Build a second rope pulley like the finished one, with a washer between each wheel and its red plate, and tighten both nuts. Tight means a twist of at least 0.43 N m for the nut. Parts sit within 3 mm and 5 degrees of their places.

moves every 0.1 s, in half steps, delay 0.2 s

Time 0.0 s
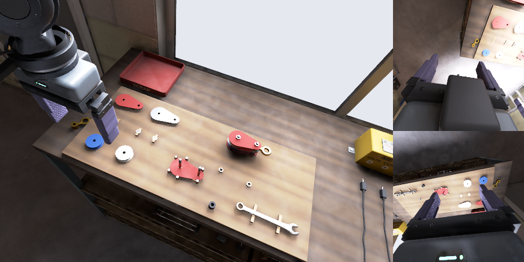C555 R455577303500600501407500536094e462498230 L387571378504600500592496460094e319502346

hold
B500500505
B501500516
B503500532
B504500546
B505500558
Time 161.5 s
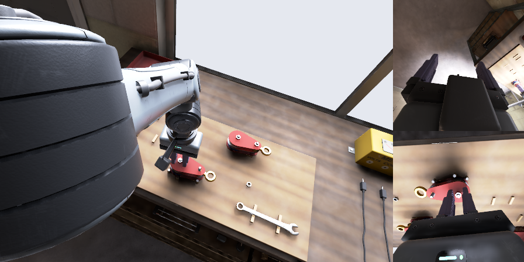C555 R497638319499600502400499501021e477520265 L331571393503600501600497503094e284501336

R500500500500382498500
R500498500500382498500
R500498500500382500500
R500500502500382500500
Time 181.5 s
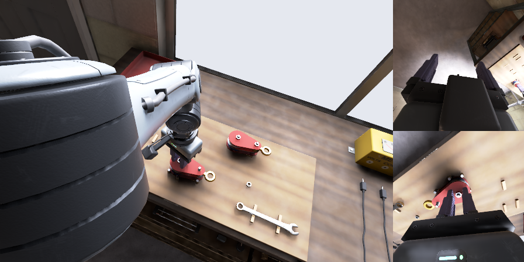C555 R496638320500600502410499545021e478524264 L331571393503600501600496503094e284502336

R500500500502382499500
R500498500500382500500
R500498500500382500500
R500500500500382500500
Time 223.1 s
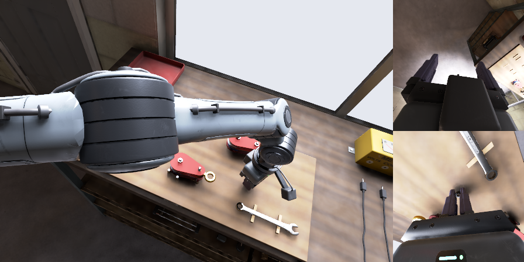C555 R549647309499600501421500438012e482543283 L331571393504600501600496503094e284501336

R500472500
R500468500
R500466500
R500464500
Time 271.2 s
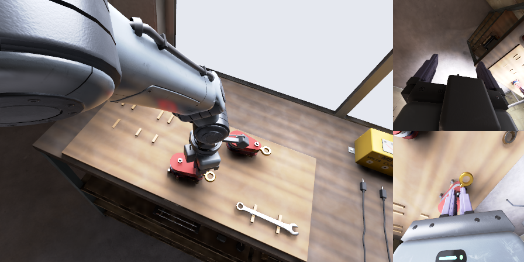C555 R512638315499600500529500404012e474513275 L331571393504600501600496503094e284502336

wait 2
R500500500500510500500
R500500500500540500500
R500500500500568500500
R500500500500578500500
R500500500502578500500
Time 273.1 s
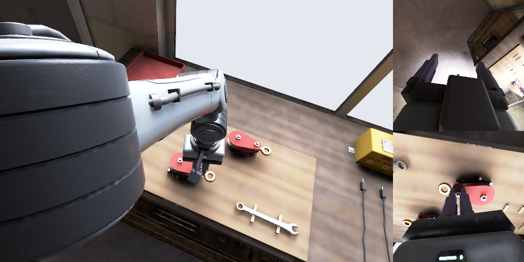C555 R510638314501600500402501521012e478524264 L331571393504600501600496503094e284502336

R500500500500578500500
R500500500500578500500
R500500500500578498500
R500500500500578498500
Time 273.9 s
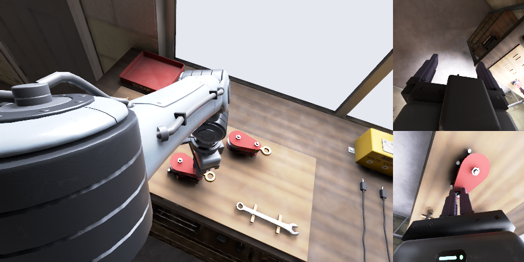C555 R509638315501600500470500595012e479529260 L331571393504600501600496503094e284502336

hold
R500500500500500500508
hold
hold
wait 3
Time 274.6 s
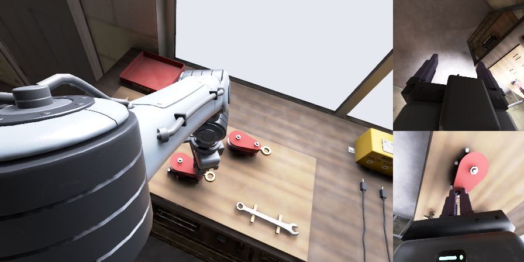C555 R509638315501600500471501596020e479529260 L331571393504600501600496503094e284502336

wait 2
R500500500500486500500
R500500500500440500500
R500500500500400500500
R502500500500384500500
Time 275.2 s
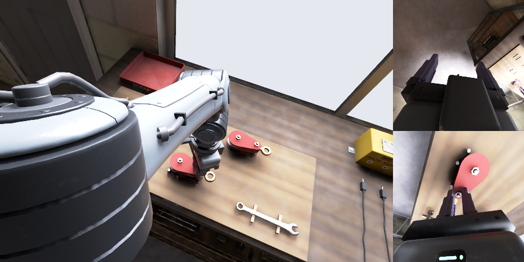C555 R509638315501600500453500588020e479528261 L331571393504600501600496503094e284502336

R502500500500382500500
R500500500500382500500
R500500500500382500500
R500500500500382500500
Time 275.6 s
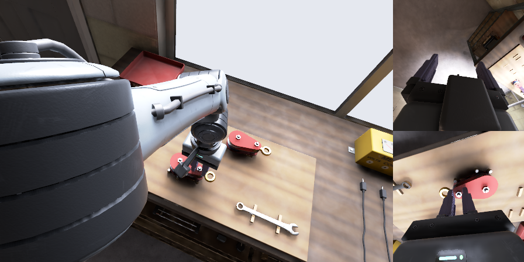C555 R510638314501600501402501519020e478524264 L331571393503600501600496503094e284502336

R500498500500382500500
R500498500500382500500
R498500500500382500500
R498500501500382500500
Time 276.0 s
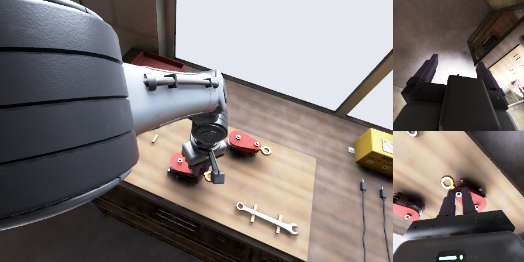C555 R511638314500600501424500435020e476519268 L331571393503600501600496503094e284502336

R500500500500382498500
R500500500500382500500
R500500500500396500500
R502500500500440500500
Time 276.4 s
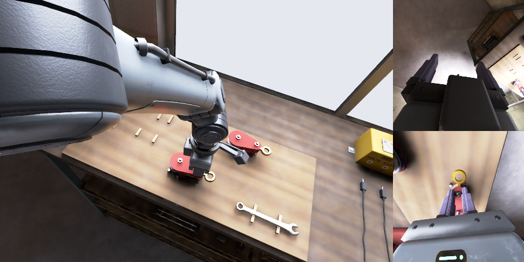C555 R511638315499600500503500400020e474514273 L331571393503600501600497503094e284502336

hold
hold
hold
hold
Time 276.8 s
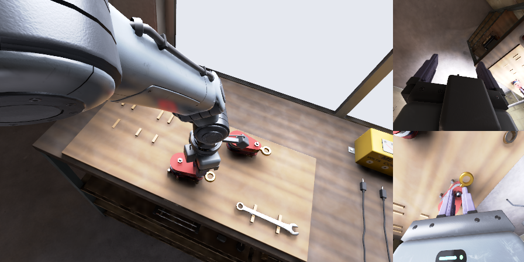C555 R512638315499600500529500404020e474513275 L331571393504600501600496503094e284502336

R500500500500500500497
R500500500500500500497
hold
R500500500500500500497
hold
R500500500500500500497
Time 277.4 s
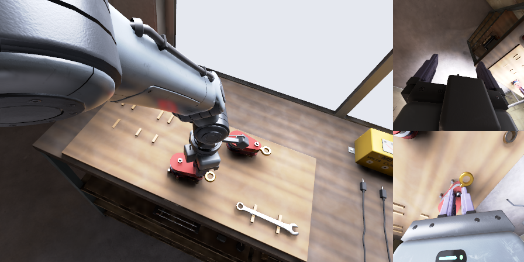C555 R512638315499600500529500404015e474513275 L331571393504600501600496503094e284502336

hold
R500500500500500500497
hold
R500500500500500500497
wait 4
R500500500500510500500
R500500500500540500500
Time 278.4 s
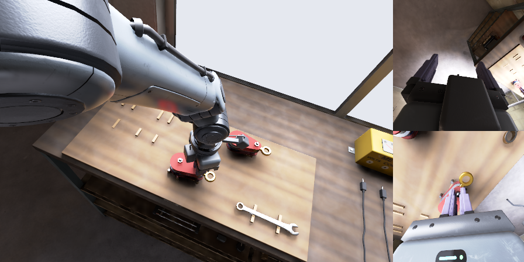C555 R512638315499600500529500404012e474513275 L331571393504600501600496503094e284502336

R500500500500568500500
R500500500500578500500
R500500500500578500500
R500500500500578500500
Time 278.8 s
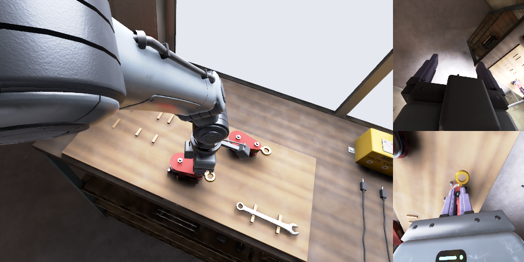C555 R512638315499600500486500401012e475515272 L331571393504600501600496503094e284502336

R500500500500578500500
R500500500500578498500
R500500500500578498500
R500500500502578500500
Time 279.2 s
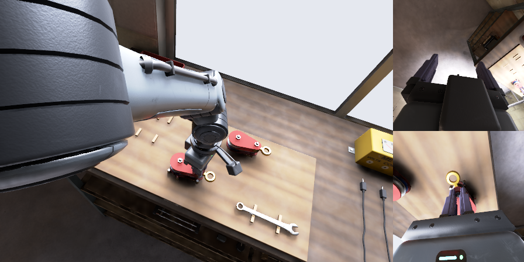C555 R511638314500600501433501426012e476518268 L331571393504600501600496503094e284502336

R500500500502578500500
R500500500500578500500
R500500500500578500500
R500500500500578500500
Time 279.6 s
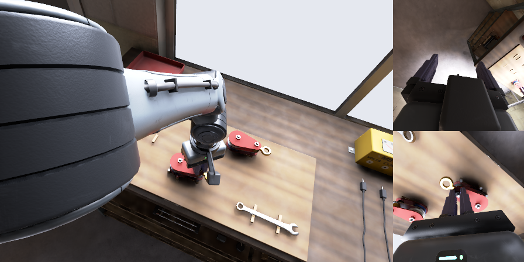C555 R511638314501600501405501469012e477521266 L331571393504600501600496503094e284502336

R500500500500578500500
R500500500500580500500
R500500500502580500500
R500500500502578500500
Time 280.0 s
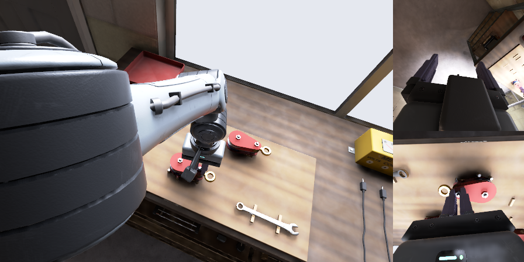C555 R510638314501600500404501528012e478524264 L331571393504600501600496503094e284502336

R500500500500578500500
R500500500500578500500
R500500500500578500500
R500500500500568500500
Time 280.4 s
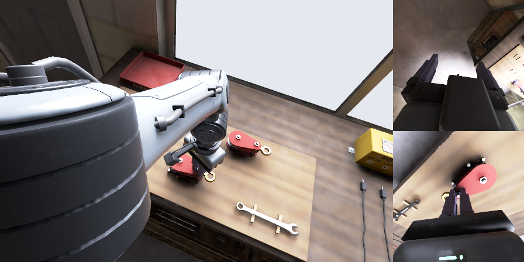C555 R509638314501600500442501582012e479528261 L331571393504600501600496503094e284502336

R500500500500538500500
R500500500500512500500
hold
hold
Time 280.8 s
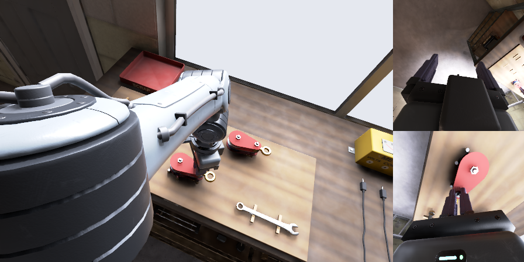C555 R509638315501600500472501596012e479529260 L331571393504600501600496503094e284502336

R500500500500500500508
hold
hold
hold
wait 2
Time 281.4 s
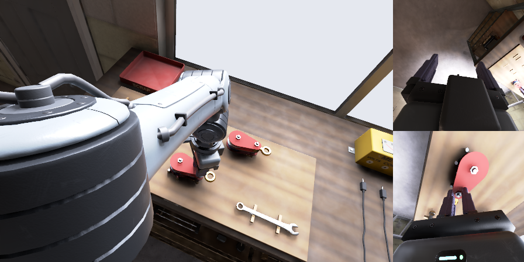C555 R509638315501600500472501596020e479529260 L331571393504600501600496503094e284502336

hold
R500500500500486500500
R500500500500440500500
R500500500500400500500
R500500500500384500500
R502500500500382500500
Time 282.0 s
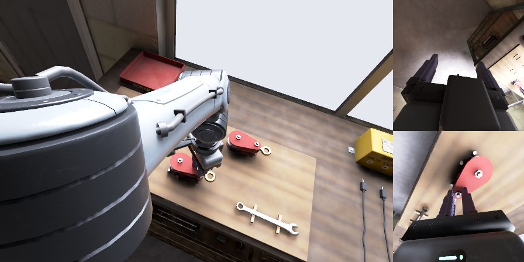C555 R509638314501600500436501577020e479527262 L331571393503600501600496503094e284502336

R500500500500382500500
R500498500500382500500
R500500500500382500500
R500500500500382500500
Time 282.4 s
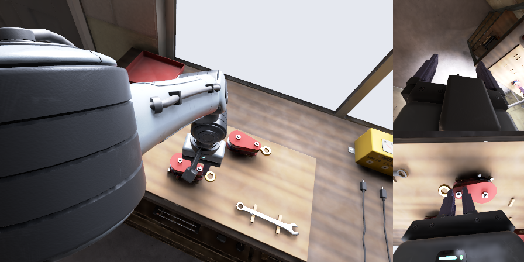C555 R510638314501600501400501497020e477522265 L331571393503600501600496503094e284502336

R500500500500382500500
R500500500500382500500
R500500502500382500500
R500498500500382498500
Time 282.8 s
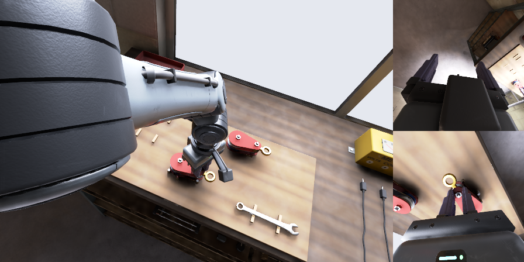C555 R511638314499600501440500420020e476518269 L331571393503600501600497503094e284502336

R498500500500382500500
R498500500500396500500
R502500500500442500500
R502500500500482500500
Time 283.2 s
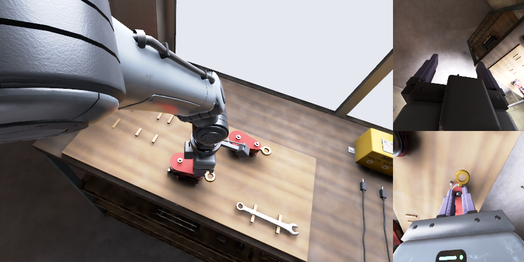C555 R511638315499600500521500402020e474513275 L331571393503600501600497503094e284502336

R500500500
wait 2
R500500500500500500497
R500500500500500500497
hold
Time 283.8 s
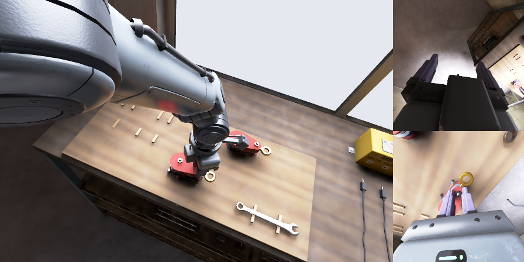C555 R512638315499600500529501404020e474513275 L331571393504600501600496503094e284502336

hold
R500500500500500500497
R500500500500500500497
hold
R500500500500500500497
hold
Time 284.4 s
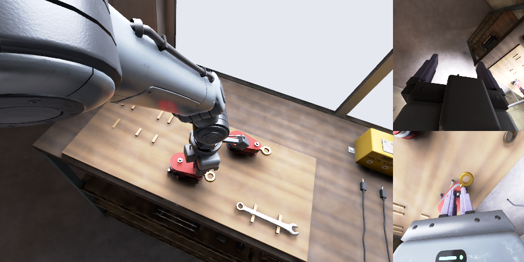C555 R512638315499600500528500404013e474513275 L331571393504600501600496503094e284502336

R500500500500500500497
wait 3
R500500500500500500497
hold
hold
R500500500500510500500
R500500500500536500500
R500500500500560500500
R500500500500570500500
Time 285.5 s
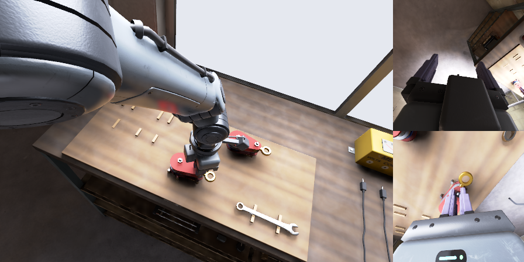C555 R512638315499600500517500401012e474514274 L331571393504600501600496503094e284502336

R500500500500572500500
R500500500500572500500
R500500500502570500500
R500500500502570500500
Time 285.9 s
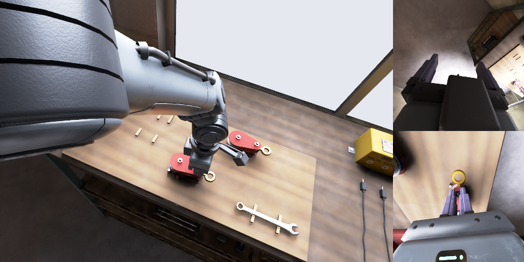C555 R512638315499600501463500407012e475516270 L331571393504600501600496503094e284502336

R500500500500572500500
R500500500500562500500
R500500500500534500500
hold
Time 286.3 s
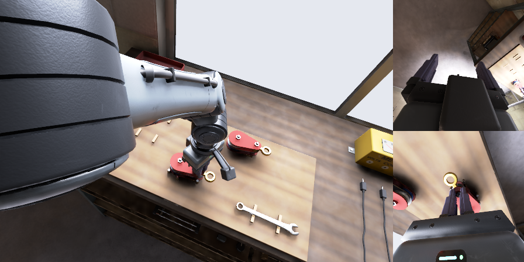C555 R511638314500600501422501437012e476519267 L331571393504600501600496503094e284502336

R500500500500502500500
hold
hold
R500500500500500500508
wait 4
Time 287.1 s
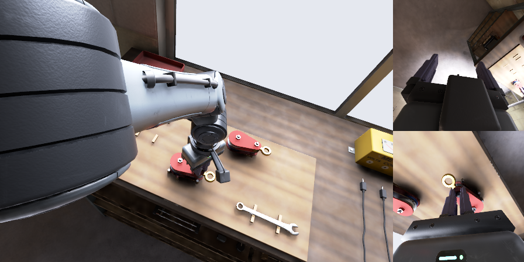C555 R511638314500600501419501441012e476519267 L331571393504600501600496503094e284502336

hold
hold
hold
R500500500500500500497
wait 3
R500500500500500500497
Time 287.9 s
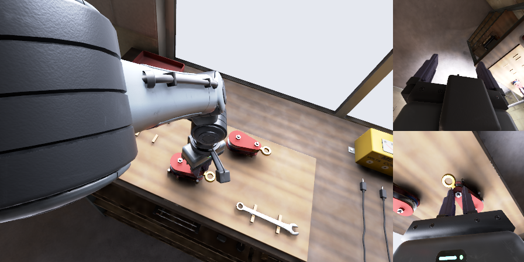C555 R511638314500600501419501441020e476519267 L331571393504600501600496503094e284502336

hold
R500500500500500500497
hold
R500500500500500500497
hold
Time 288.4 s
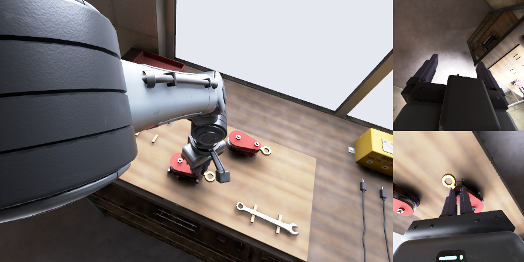C555 R511638314500600501419501441012e476519267 L331571393504600501600496503094e284502336

R500500500500500500497
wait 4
R500500500500504500500
R500500500500514500500
R500500500500526500500
R500500500500530500500
R500500500500532500500
R500500500500532500500
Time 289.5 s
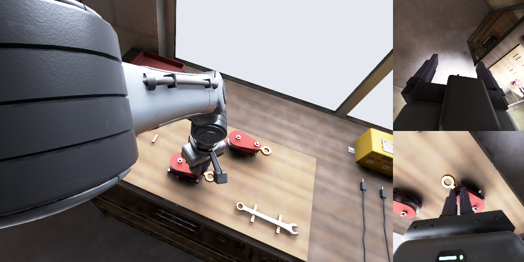C555 R511638314500600501412501452013e477520266 L331571393504600501600496503094e284502336

R500500500500492500500
hold
hold
hold
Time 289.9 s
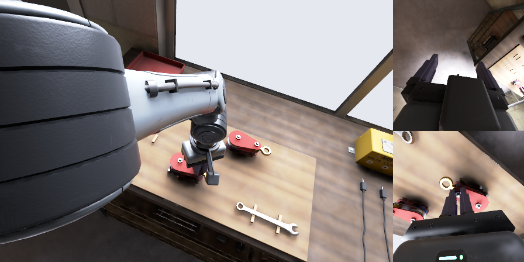C555 R511638314500600501410501457013e477520266 L331571393504600501600496503094e284502336

hold
R500500500500500500509
hold
hold
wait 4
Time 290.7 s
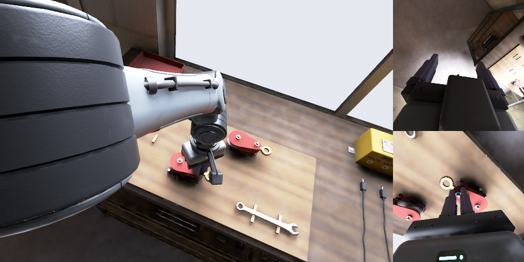C555 R511638314500600501410501457021e477520266 L331571393504600501600496503094e284502336

hold
hold
R500500500500496500500
hold
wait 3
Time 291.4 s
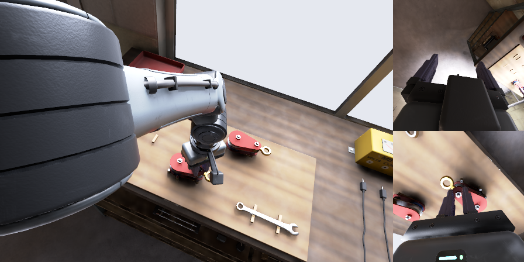C555 R511638314500600501411501455021e477520266 L331571393504600501600496503094e284502336

hold
R500500500500500500497
R500500500500500500497
R500500500500500500497
R500500500500500500497
R500500500500500500497
hold
R500500500500500500497
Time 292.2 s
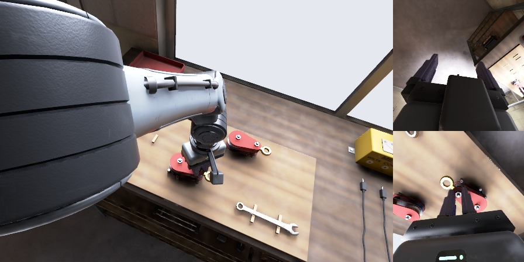C555 R511638314500600501411501455016e477520266 L331571393504600501600496503094e284502336

hold
R500500500500500500497
hold
R500500500500500500497
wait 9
R500500500500502500500
R500500500500510500500
R500500500500518500500
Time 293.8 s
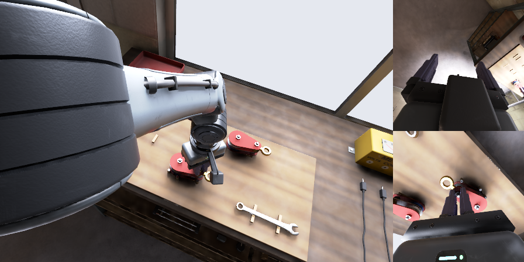C555 R511638314500600501411501455012e477520266 L331571393504600501600496503094e284502336

R500500500500522500500
R500500500500522500500
R500500500500522500500
R500500500500494500500
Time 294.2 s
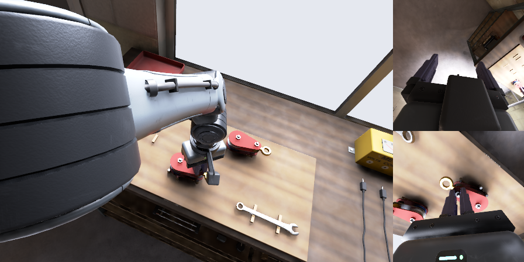C555 R511638314500600501406501465013e477521266 L331571393504600501600496503094e284502336

hold
hold
hold
hold
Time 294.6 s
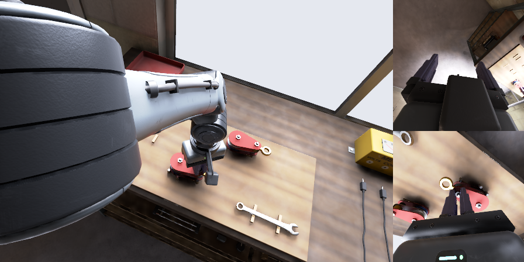C555 R511638314500600501406501466013e477521266 L331571393504600501600496503094e284502336

R500500500500500500514
R500500500500500500508
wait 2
R500500500500500500497
hold
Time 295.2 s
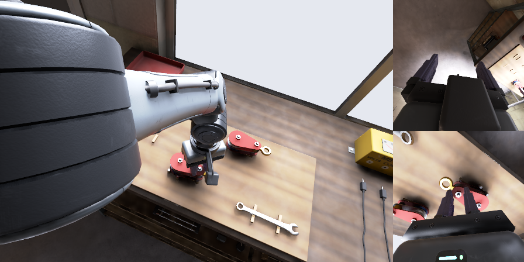C555 R511638314500600501406501466021e477521266 L331571393504600501600496503094e284502336

hold
hold
hold
R500500500500500500497
hold
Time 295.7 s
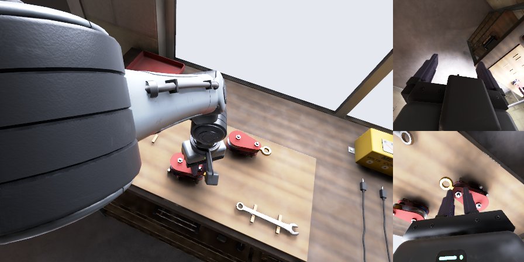C555 R511638314500600501406501466024e477521266 L331571393504600501600496503094e284502336

hold
hold
R500500500500496500503
hold
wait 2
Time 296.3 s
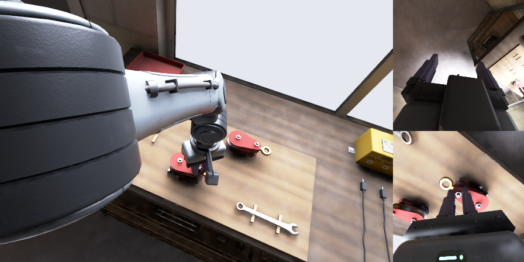C555 R511638314500600501407501464021e477521266 L331571393504600501600496503094e284502336

R500500498
hold
R500500500
hold
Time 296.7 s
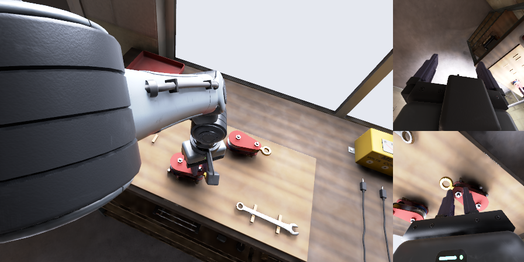C555 R511638314500600501407501464024e477521266 L331571393504600501600496503094e284502336

hold
hold
hold
R500500500500500500492
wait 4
R500500500500500500493
hold
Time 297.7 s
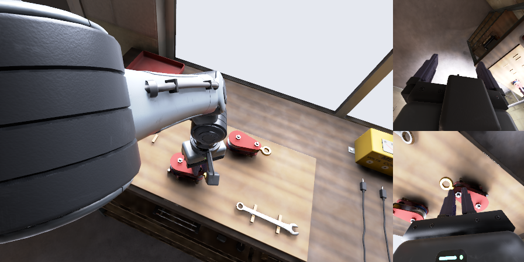C555 R511638314500600501407501464016e477521266 L331571393504600501600496503094e284502336

hold
R500500500500500500495
R500500500500500500495
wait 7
R500500500500504500500
R500500500500512500500
